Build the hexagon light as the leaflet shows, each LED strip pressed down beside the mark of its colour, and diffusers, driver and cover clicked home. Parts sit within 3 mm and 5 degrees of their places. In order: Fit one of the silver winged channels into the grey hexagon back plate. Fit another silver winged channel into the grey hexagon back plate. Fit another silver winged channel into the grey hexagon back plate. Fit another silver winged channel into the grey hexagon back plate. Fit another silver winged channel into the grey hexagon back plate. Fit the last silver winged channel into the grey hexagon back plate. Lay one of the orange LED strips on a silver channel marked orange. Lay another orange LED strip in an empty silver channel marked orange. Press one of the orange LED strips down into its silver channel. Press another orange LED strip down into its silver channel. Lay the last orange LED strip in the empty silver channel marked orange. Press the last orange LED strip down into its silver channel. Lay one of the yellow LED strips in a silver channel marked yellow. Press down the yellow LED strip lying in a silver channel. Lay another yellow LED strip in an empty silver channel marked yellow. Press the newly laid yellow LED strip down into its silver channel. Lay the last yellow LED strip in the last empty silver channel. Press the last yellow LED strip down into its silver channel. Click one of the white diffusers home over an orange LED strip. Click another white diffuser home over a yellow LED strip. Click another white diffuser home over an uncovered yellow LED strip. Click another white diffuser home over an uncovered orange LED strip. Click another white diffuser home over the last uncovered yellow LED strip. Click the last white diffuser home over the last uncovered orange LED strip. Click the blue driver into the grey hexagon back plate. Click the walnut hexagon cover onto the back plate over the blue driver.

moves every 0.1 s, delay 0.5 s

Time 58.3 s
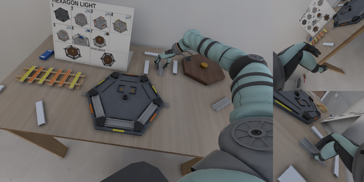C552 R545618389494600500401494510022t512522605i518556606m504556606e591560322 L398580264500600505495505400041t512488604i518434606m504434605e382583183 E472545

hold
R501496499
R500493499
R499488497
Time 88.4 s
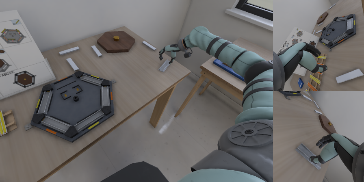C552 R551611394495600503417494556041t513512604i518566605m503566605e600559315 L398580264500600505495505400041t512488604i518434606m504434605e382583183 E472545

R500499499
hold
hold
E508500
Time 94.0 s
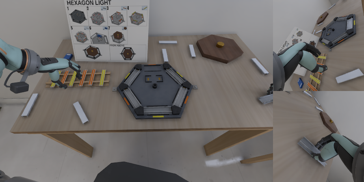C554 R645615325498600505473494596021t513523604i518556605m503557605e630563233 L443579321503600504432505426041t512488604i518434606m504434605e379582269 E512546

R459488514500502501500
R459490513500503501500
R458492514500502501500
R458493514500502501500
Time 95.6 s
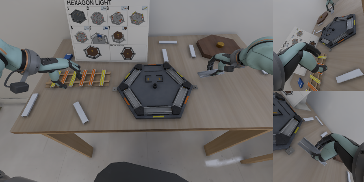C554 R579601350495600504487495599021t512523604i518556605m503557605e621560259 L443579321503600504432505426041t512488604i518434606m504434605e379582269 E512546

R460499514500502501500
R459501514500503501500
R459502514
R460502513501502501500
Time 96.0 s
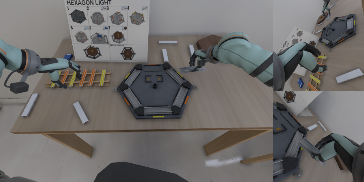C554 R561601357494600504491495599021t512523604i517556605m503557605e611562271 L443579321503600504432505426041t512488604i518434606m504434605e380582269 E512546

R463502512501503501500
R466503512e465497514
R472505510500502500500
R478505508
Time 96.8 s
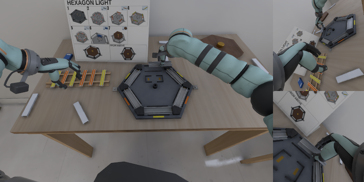C554 R526604371492600504497496600021t512523604i517556605m503557605e582564289 L443579321503600504432505426041t512488604i518434606m504434605e380582269 E512546

hold
R501500498
hold
hold
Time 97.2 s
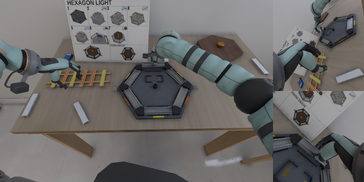C554 R519607373492600504499496600021t512523604i517556605m503557605e572564291 L443580321503600504432505426041t512488604i518434606m504434605e380582269 E512546

hold
hold
hold
hold
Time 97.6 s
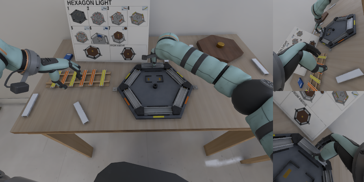C554 R519609374492600504499496600021t512523604i517556605m503557605e571565291 L443580321503600504432505426041t512488604i518434606m504434605e380582269 E512546

R502498498
hold
R501498499
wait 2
R501499498501501502500
R501500498501502504500
R502500499501503504500
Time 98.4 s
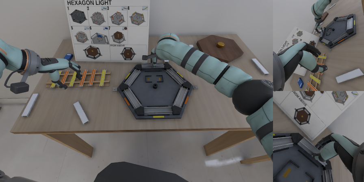C554 R519609374492600504499495600021t512523604i517556605m503557605e571565291 L443580321503600504432505426041t512488604i518434606m504434605e380582269 E512546

R503500499501502504500
R502502498
R501502498
R501500499
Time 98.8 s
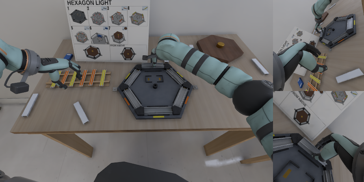C554 R519609374490599505500495600021t512523604i517556605m503557605e572566291 L443580321503600504432505426041t512488604i518434606m504434605e380582269 E512546

R502499499
R502499499
R502499499500501499500
R501499498500501498500
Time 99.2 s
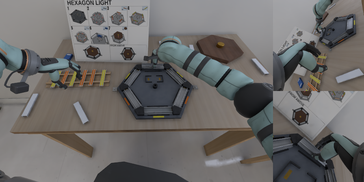C554 R519611374486599506502494600021t512523604i517556605m503557605e573567290 L443579321503600504432505426041t512488604i518434606m504434605e380582269 E512546

R501500498500500496500
R500500499500500496500
R500500499501500496500
R500501498
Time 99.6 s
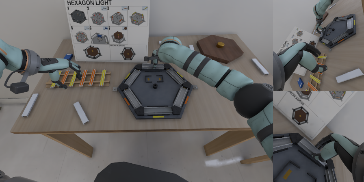C554 R520611374486599506503494600021t512523604i517556605m503557605e573568290 L443580321503600504432505426041t512488604i518434606m504434605e380582269 E512546

R500501498500500499500
R500501498500500499500
R500500498500500499500
hold
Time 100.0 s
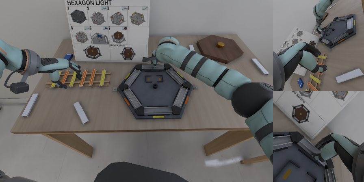C554 R520612374491599506503494600021t512523604i517556605m503557605e572567290 L443580321503600504432505426041t512488604i518434606m504434605e380582269 E512546

hold
R501498499t501504499i500497499m500499500
Rt500501500i500499500
R501498498t500499500i500501500m500501500
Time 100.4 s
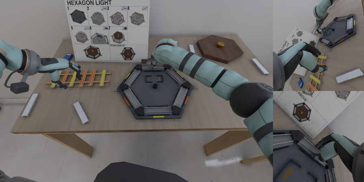C554 R520613374494600507503493600021t512523604i517556605m503557605e571567290 L443579321503600504432505426041t512488604i518434606m504434605e380582269 E512546

Rt500499500i500501500
Rt500498500i500502500m500502500
Rt500498500i500503500m500503500
Rt500496500i500505500m500504500
hold
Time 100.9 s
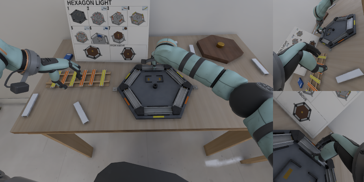C554 R520613374494600507503494600021t513523604i517556605m503557605e570567290 L443580321503600504432505426041t512488604i518434606m504434605e380582269 E512546

Rt500497500
hold
hold
hold
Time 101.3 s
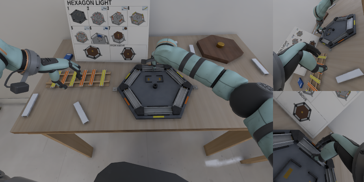C554 R520613374494600507503494600025t512521604i517558605m503559605e571568290 L443580321503600504432505426041t512488604i518434606m504434605e380582269 E512546

R501495498 L500499500500501500500
R503490497500499500500 L500500502500502500500
R507486494500498500500 L500502506500504500500
R512482491500497499500 L501503510500507500500t500499500i500501500m500501500
R519480485500496499500 L501505513500509500500
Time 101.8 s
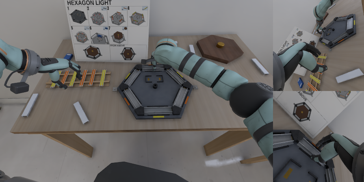C554 R520613374494600507503494600032t512517604i517562605m503562605e571567290 L443580321503600504432505426041t512488604i518434606m504434605e380582269 E512546

R525481480500495500500 L500507516501510500500
R529483478500493500500e538493488 L500509517501511500500i500501500m500501500e514513511
R532485477499492499500 L499509517501511501500
R533488476499493499500 L498509517500511501500t501495500i500504500m500502500
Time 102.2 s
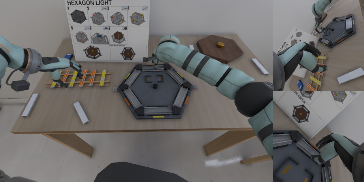C554 R522609372494600507501493600032t512517604i517562605m503562605e574566290 L443581323504600503429505430041t512488604i518434606m504434605e381583270 E512546

R533489475499493499500 L498509518500511500500t500498500i500502500
R533490475499492499500 L499509518501511500500t500497500i500503500e515507514
R533491475500492499500 L500510517501511500500t500501500i500501500
R533492476500493499500 L500510518501511501500t500500501i500500499m500501500
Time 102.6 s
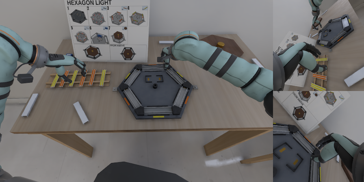C554 R533601364495600507491493599032t512517604i517562605m503562605e588564286 L443585331504600503418505443040t512487604i518435606m504435605e386588274 E512546

R533491476499493500500 L499510518501511501500t500501500i500500499
R534491475499492500500 L498510518500511500500t500499500m500501500
R533492475499492499500 L498511518500511500500i500499501e516501516
R534493475499492499500 L498513519501511500500t500495499i500502500m500501499
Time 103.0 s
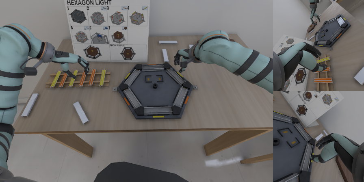C554 R547597353496600506480493598032t512517604i517562605m503562605e605562276 L442590340505600502409505458034t513484604i518437606m504436605e391590279 E512546

R534494475499492499500 L498514519501511501500t500498500i500501500m500501500
R532494477500493499500 L499515517501510501500t500497500i500502500m500501500
R529495479500494500500 L499516515501509500500t500496500i500502500m500502500
R524496482499494500500 L499515512501508501500t500499500i500501500m500501500
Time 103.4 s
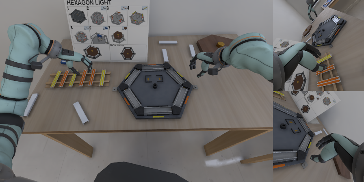C554 R561594342496600506469493595032t512517604i517562605m503562605e618558264 L441595348505600501403505475034t513484604i518438605m504437605e396590285 E512546

R520497486499495499500 L500513509501506501500t500502500
R516497489500497499500 L500511505
R512497491500498500500 L499509502500502500500
R509497493500498500500 L499507500
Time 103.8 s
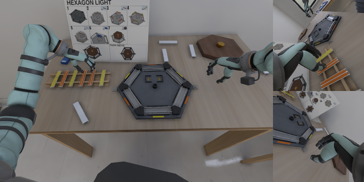C554 R575592332497600506458493591032t512517604i517562605m503562605e627554249 L441603357506600500401506491030t513481604i518439605m504438605e402590292 E512546

R506498495 L500504500
R503498497
R501498498 L500499499
hold
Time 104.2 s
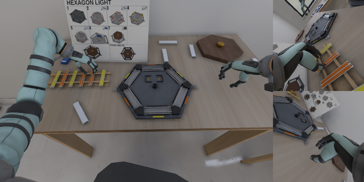C554 R584591326498600506452494588032t512517604i517562605m503562605e630550240 L440609360505600500400505499030t513482604i518440605m504439605e407590295 E512546

hold
hold
R500498499500499500500
L499499499
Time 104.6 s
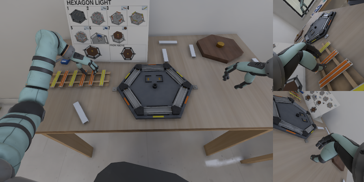C554 R586590325497600506451494587032t512517604i517562605m503562605e631549237 L440611361505600500400505500030t513482604i518440605m504439605e408590295 E512546

hold
hold
L499498498
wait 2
L500500500
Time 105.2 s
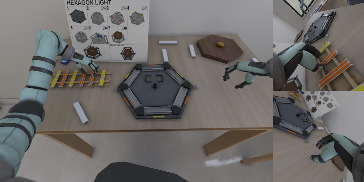C554 R586590325497600505450494587032t512517604i517562605m503562605e631549237 L440611361505600500400505500030t513482604i518440605m504439605e408590295 E512546

L501502500
L501503500501500500500
L501503499e507504501
L501503499
L500504499
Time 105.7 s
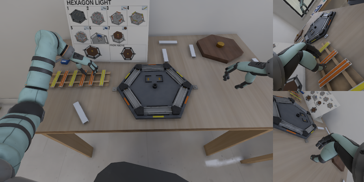C554 R586590325497600505450494587032t512517604i517562605m503562605e631549237 L440611361505600500400505500030t513482604i518440605m504439605e408590295 E512546

L499504499
L500503499
L500503499
L500502500
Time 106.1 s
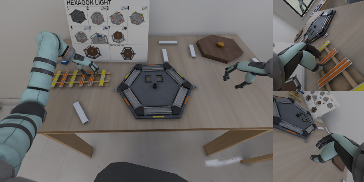C554 R586590325497600505450494587032t512517604i517562605m503562605e631549237 L441613361505600501400505500030t513482604i518440605m504439605e409592295 E512546

L500501500
L500500499
hold
hold
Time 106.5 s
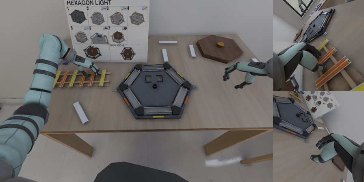C554 R586590325497600505450494587032t512517604i517562605m503562605e631549237 L441615361505600501400505500030t513482604i518440605m504439605e410593295 E512546

L500499498
Lt500496500i500502500m500501500
Lt500498500i500501500m500502500
L500499499t500493500i500507500m500507500
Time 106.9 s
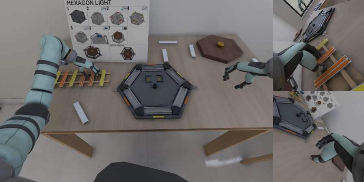C554 R586590325497600505450494587032t512517604i517562605m503562605e631549237 L441617362505600501400505500030t513482604i518440605m504439605e411593295 E512546

Lt500496500i500504500m500505500
Lt500496500i500504500m500505500
Lt500497500i500504500m500505500
Lt500497500i500504500
Lt500501500i500502500m500501500
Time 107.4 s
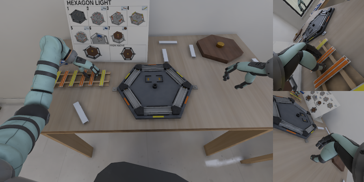C554 R586590325497600505450494587032t512517604i517562605m503562605e631549237 L441617361505600501400505500027t513480604i518441605m504440605e411594294 E512546

Lt500496499
hold
Lt500494499i500502499m500502499
Lt500496499
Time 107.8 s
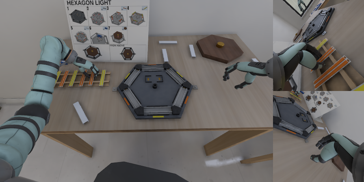C554 R586590325497600505450494587032t512517604i517562605m503562605e631549237 L441617361505600501400505500017t513476604i518446605m504446605e411594294 E512546

hold
hold
L500496499
L500493498
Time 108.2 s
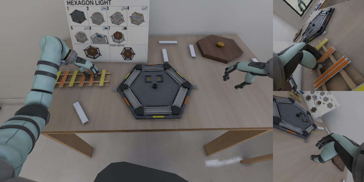C554 R586590325497600505450494587032t512517604i517562605m503562605e631549237 L441617361505600501400505500016t513476604i518447605m504447605e411594294 E512546

L500490499
L500487499
L500487499
L499489499
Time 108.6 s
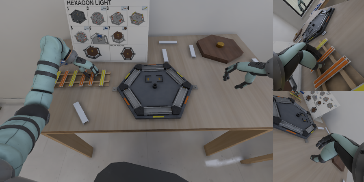C554 R586590325497600505450494587032t512517604i517562605m503562605e631549237 L441617361505600501400505500015t513475604i518447605m504447605e411594294 E512546

L500491499
L500493499
hold
L499497499
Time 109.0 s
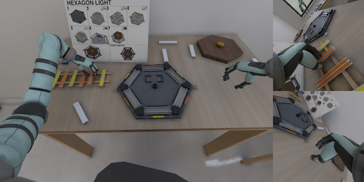C554 R586590325497600505450494587032t512517604i517562605m503562605e631549237 L441613361505600501400505500015t513475604i518447605m504447605e410592295 E512546

hold
L500498499
hold
hold
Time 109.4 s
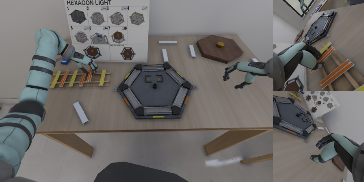C554 R586590325497600505450494587032t512517604i517562605m503562605e631549237 L441610361505600501400505500015t513475604i518447605m504447605e408590296 E512546

hold
L500498499e492493501
Le481485499
Le478480499
Le478477499
Le480474500
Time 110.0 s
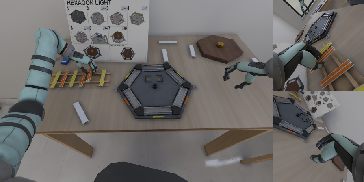C554 R586590325497600505450494587032t512517604i517562605m503562605e631549237 L441610361505600501400505500015t513475604i518447605m504447605e408590296 E512546

Le485477501
R500499499
hold
hold
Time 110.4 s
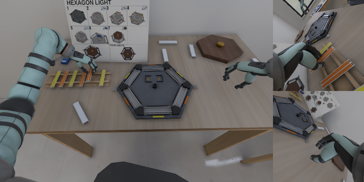C554 R586590325497600505450494587032t512517604i517562605m503562605e631549237 L441610361505600501400505500015t513475604i518447605m504447605e401584295 E512546

L501495498
L503492497500499500500
L508489494499498501500
L514487490498496501500
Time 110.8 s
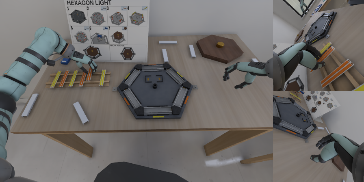C554 R586590325497600505450494587032t512517604i517562605m503562605e631549237 L441610361505600501400505500015t513475604i518447605m504448605e395576295 E512546

L522487485497494501500
L529489481496493501500
L532492480495492501500
L532495480495491501500
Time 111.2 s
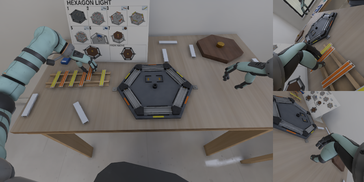C554 R586590325497600505450494587032t512517604i517562605m503562605e631549237 L442608361505600501400505500015t513475604i518447605m504448605e394575295 E512546

L532497479495491501500
L532497479495492501500
L532498479495492501500
L532499479495491501500
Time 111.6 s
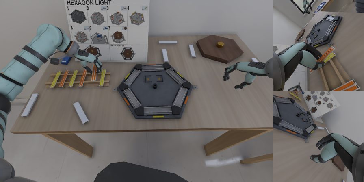C554 R586590325497600505450494587032t512517604i517562605m503562605e631549237 L451603355503600497400502491015t513475604i518447605m504448605e392574294 E512546

L533500478495491501500
L532502479495492501500
L530504480495492501500
L527505482496493501500
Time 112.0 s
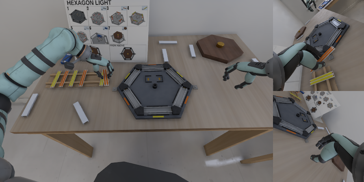C554 R586590325497600505450494587032t512517604i517562605m503562605e631549237 L465602346501599489403498478015t513475604i518447605m504448605e393573295 E512546

L522506485497494501500
L517507488498495501500
L512508491498497500500
L507508494499498500500t500503501i500498501m500499501
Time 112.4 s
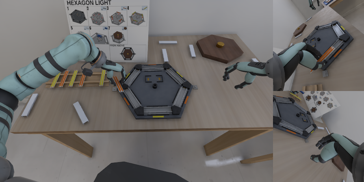C554 R586590325497600505450494587032t512517604i517562605m503562605e631549237 L480603336500598482407494465014t513475604i518447605m504448605e397574298 E512546

L503506497t500499500i499500500m500500501
L500504498i500501500
L499503498t500500501i500501500m500501500
L499498499t500499500m500501499
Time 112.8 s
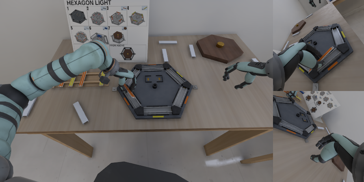C554 R586590325497600505450494587032t512517604i517562605m503562605e631549237 L490607329500597477411489456011t513472603i518449605m504449605e402576301 E512546

Lt500498500i500501500m500502499
Lt500497499i500502499
hold
Li500501500
